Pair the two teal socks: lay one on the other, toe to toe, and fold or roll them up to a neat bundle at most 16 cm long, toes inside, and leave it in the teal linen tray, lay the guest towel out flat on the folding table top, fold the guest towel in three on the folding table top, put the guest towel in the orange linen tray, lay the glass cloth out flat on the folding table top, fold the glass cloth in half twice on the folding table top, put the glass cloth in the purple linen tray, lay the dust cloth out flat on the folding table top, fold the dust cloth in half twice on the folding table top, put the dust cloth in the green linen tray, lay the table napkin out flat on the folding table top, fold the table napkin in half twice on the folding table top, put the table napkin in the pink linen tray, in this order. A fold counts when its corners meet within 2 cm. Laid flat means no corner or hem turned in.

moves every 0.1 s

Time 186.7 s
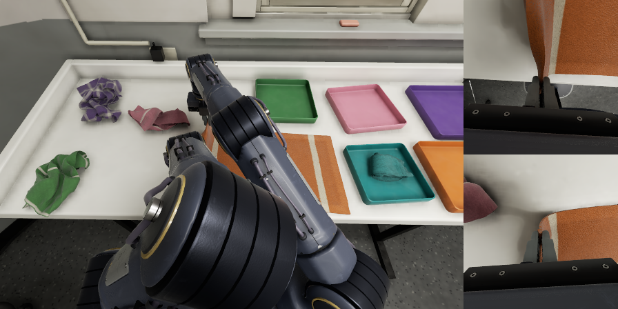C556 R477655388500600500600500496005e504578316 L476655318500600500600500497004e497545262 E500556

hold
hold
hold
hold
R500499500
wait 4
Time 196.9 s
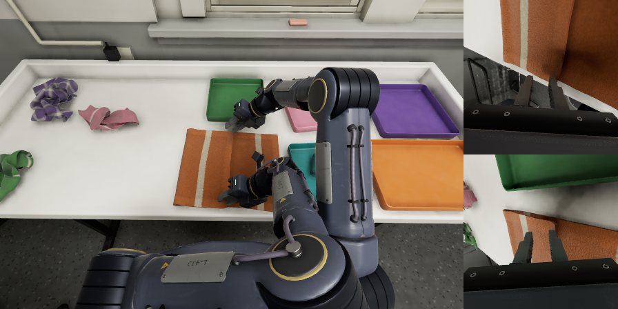C556 R498661388435576503576565497025e547568326 L492661316435576502576565497025e520570254 E500556

R530482489500499492500 L494488498500501493500
R537482485499499489508e501477481 L492487497500500492504
R538483482499500488500e500476479 L489486498500500490500
R535487480500500489500e500478480 L487486498500500490500
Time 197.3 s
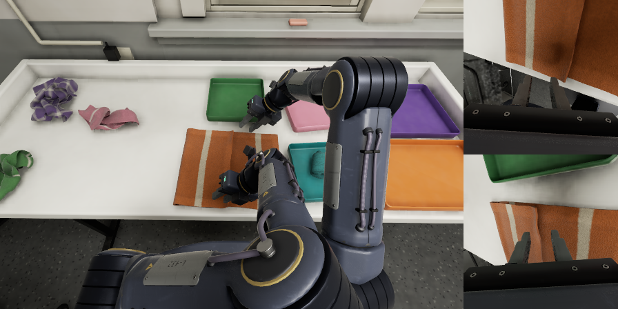C556 R511654383445584502584555497033e548558319 L489657316443582503582557497029e513560253 E500556

R522493486500500493500 L490491498500500494500e479477508
L496497499500500498500e483483513
R504499496499500498503 L497498500500500498503e484486513
R516497484499499495500 L488493499500500494500e476480509
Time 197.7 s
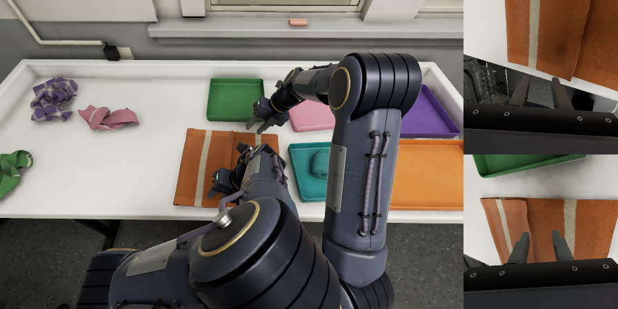C556 R518652378452587502587549496036e548554315 L486654316449586502586551497034e505552256 E500556

R529494471500500491503 L477487498500500490503
R534493463500500489500 L470485498500500488500
R530494460500500488500 L468487498499500487500
R525495458499500488500 L467490499499500487500
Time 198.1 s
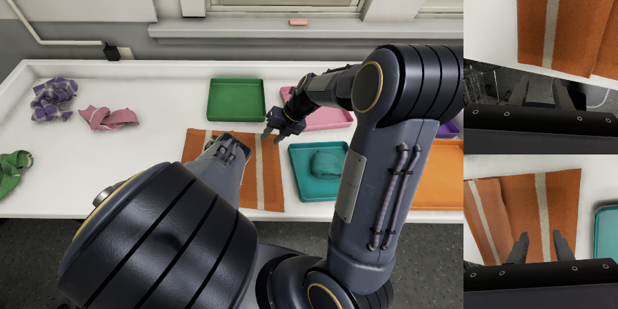C556 R530651366463593502593537497039e550545305 L476649315463593502593537496037e489541258 E500556

R518497457499500489504 L468493499500500488504
R511499457499500490500 L471496499500500490500
R506502456499499491500 L473498498500500492500
R502505456499499492500 L475499499500500493500
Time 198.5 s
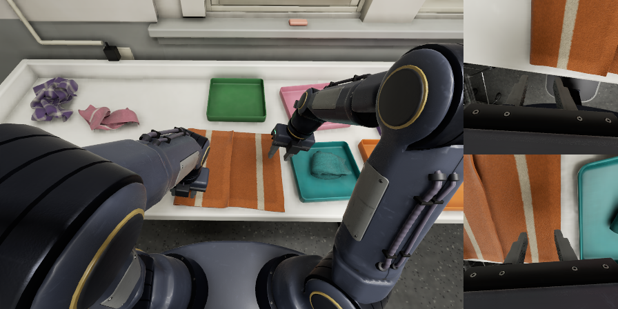C556 R536651346478598501598522497043e551538292 L463647315479598501598521496041e472534261 E500556

R501508455500500493500 L476499499500500494503e467493506
R501510454500500494500 L477500499500500494500
R502512453499500494505e494493479 L477500499500500494500
R502515452499500493500 L479499499500500494500
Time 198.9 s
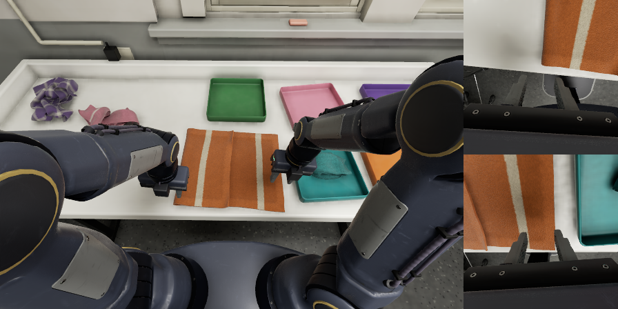C556 R537655328487599501599513497043e550534282 L453648315488599501599512496044e458531262 E500556

R501516453500500494500 L480499500500500494500
R500514461500500495500 L484499500500500495500
R500509474499500497497 L490499499500500497505
R500505486
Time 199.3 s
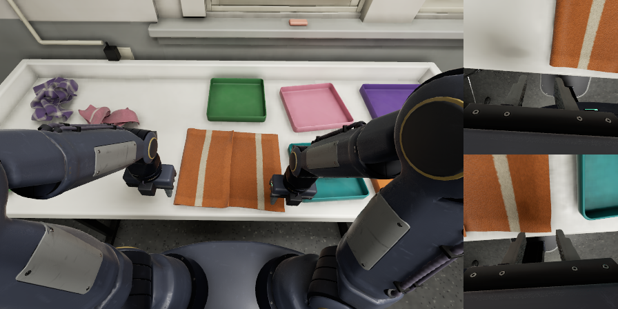C556 R537661314493600500600507496048e547533277 L448647315495600501600505496044e448531263 E500556

R500501495500500499500 L499500499
hold
L500499499500500500497
L500499499
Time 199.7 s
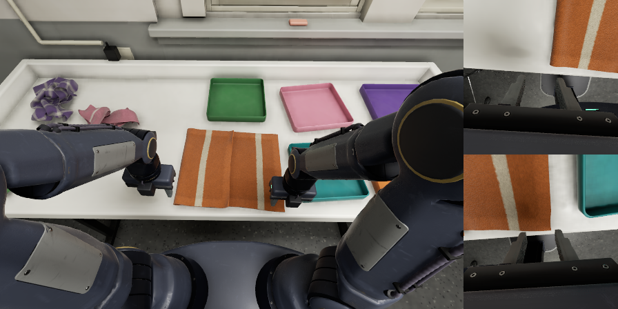C556 R537661313494600500600506496045e546533277 L448647315495600501600505496049e448531262 E500556

hold
L500500499500500500507
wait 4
R501500499
hold
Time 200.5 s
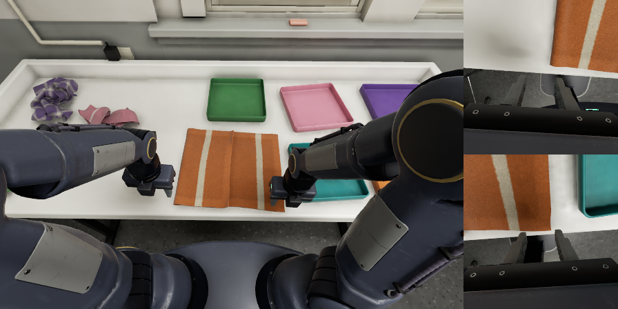C556 R537661313494600500600506496045e546533277 L448647315495600501600505496046e448531263 E500556

R501500499
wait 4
L501498500
L501497502501499499500
L501495503502499499500
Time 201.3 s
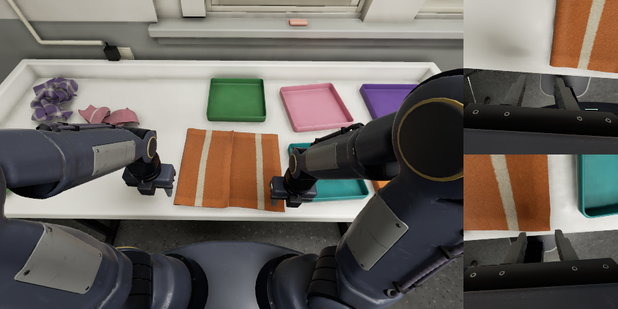C556 R537661313494600500600506496045e546533277 L448647316495600501600505496046e448531262 E500556

L502493505503499499500
L503492506504500498500
L504491507504499497500e492500492
L504489508505499497500e492500491
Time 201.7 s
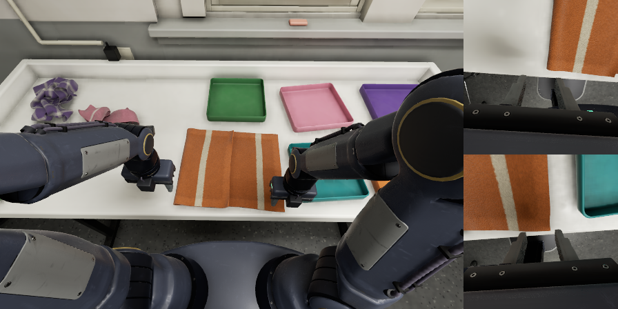C556 R537661313494600500600506496045e546533277 L449644318498600506600502497046e444531259 E500556

L504487509505499496500e490500490
L505487510505499495500
L506486510505499495500
L506485510505499495500
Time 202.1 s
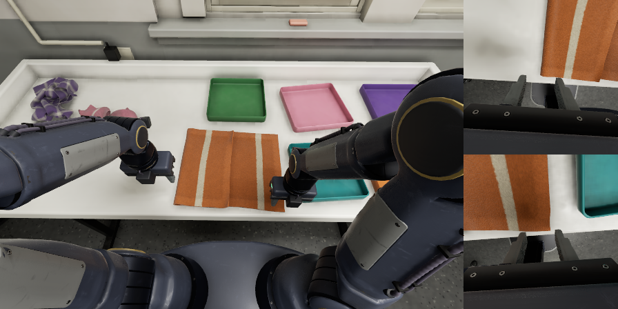C556 R537661313494600500600506496045e546533278 L451639323504599513600496499046e440531255 E500556

L507485510505499494500
L507486510505498493500e479504493
L508487510504499493500e477505496
L509487510503499492500e477505499
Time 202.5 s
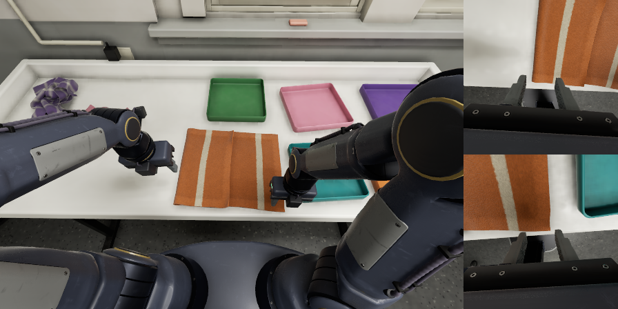C556 R537661313494600500600506496045e546533277 L454633328513597520599486500046e431532253 E500556

L509488510502499492500e478505502
L510491509501499492500e478506505
L510493509500500492500e479507509
L511495509500500492500e480507512
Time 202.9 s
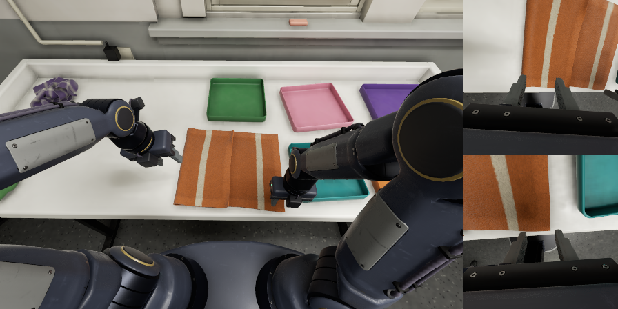C556 R537661313494600500600506496045e547533277 L458629332524595521597475501046e422535255 E500556

L512498508498500493500e482506515
L513501507497500494500e484506519
L515503507496501495500e487506524
L515506506495501496500e491506526
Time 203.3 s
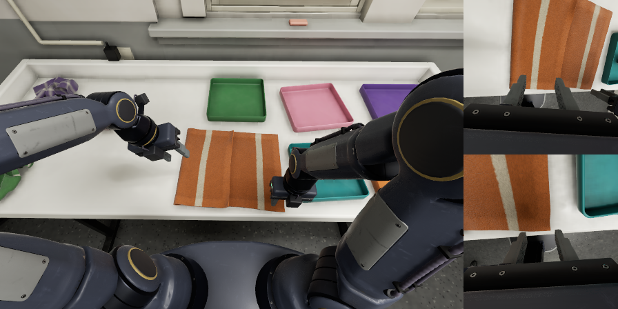C556 R537661313494600500600506496045e546533277 L463629335533593518594467502046e416537262 E500556

L515508505495502497500e496506526
L515511504494502498500e500505528
L515512504494502500500e504504528
L515514503494502502500e509503528
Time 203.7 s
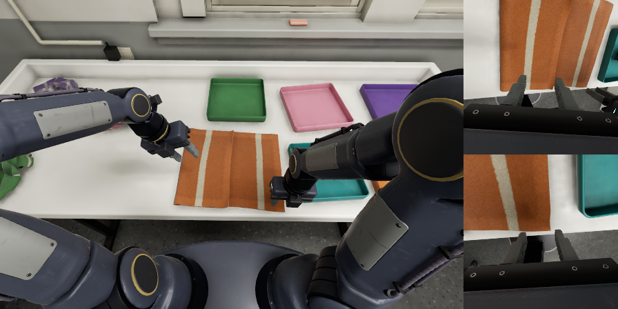C556 R537661313494600500600506496045e547533277 L469634338536593509593464502046e415539274 E500556

L514514502494502503500e513502526
L513515501495502504500e516501525
L512515501495502505500e519500524
L510515501496502506500e523500522
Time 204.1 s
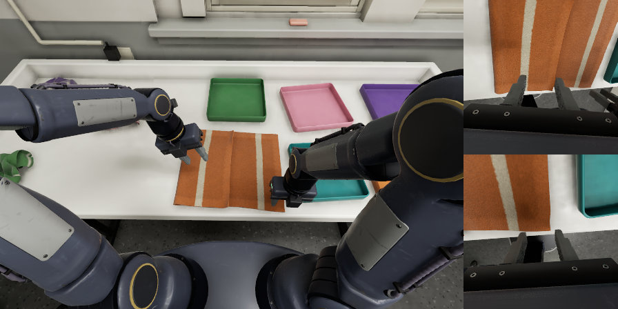C556 R537661313494600500600506496045e546533277 L474639339531595501595469502046e422540284 E500556

L509514502497502507500e526499519
L508513501498502508500e527499516
L507511502499501509500e528499513
L506510502499501509500e529499511
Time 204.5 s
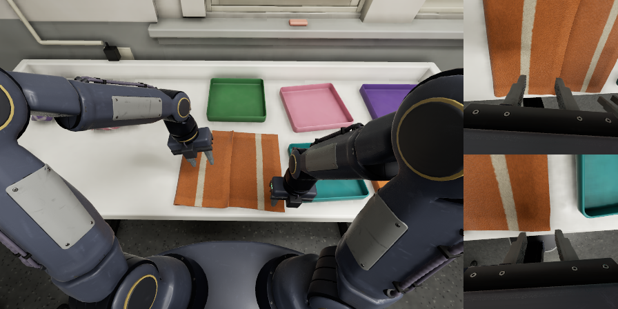C556 R537661313494600500600506496045e546533277 L477646340520598496598480501046e433540291 E500556

L505508502500502509500e528499508
L504507502501502508500e528499505
L503505503501501508500e526499503
L502503504502501508500e525500501
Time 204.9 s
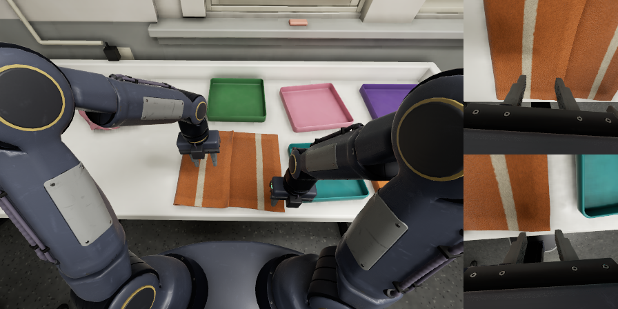C556 R537661313494600500600506496045e546533277 L479649341508600496600492499046e444539293 E500556

L502502504502501507500e523500500
L501501503502501506500e520499499
L501500503502501505500e518499498
L501499502502501505500e515500498
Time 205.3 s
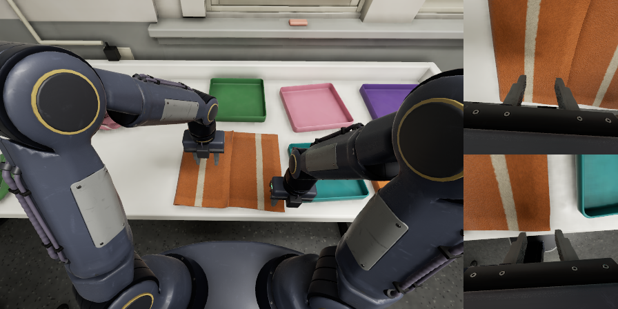C556 R537661313494600500600506496045e546533277 L480650343499600498600501497046e452539293 E500556

L501499502502501504500e512500498
L501499501502500503500e509500498
L500499500e507500499
hold
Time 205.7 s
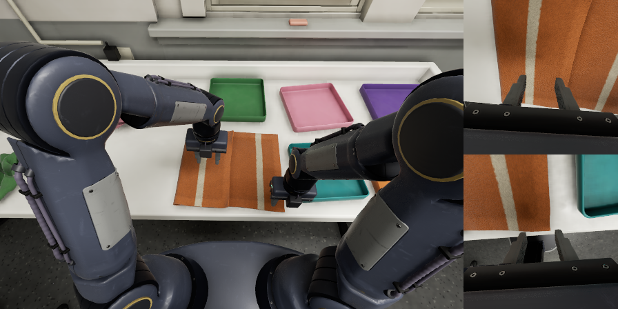C556 R537661313494600500600506496045e546533277 L480650344494600500600506497046e456539292 E500556

L500499500
hold
hold
hold
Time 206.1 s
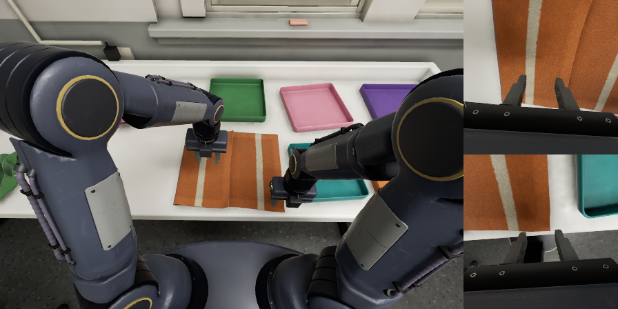C556 R537661313494600500600506496045e546533277 L480650344494600500600506497046e457539292 E500556

L508500504
L517501510
L527502517
L533503521
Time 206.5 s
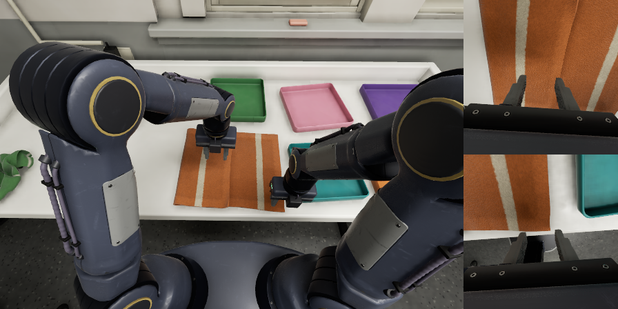C556 R537661313494600500600506496045e546533277 L488650350494600500600506497046e461541296 E500556

L537504524
L536504524
L536505524
L535505523
